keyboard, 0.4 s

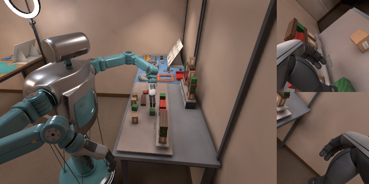R -152 526 359, 1 100 0, 100 -1 -7, 53, tips 15 13 124, 21 81 125, 4 81 125. L 73 620 896, 0 100 -1, -6 1 100, 53, tips 15 -13 124, 21 -81 125, 4 -81 125. Base. Camera 729, -1 51 86, 100 3 0

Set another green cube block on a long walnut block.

L> d7 f16 w11 e4
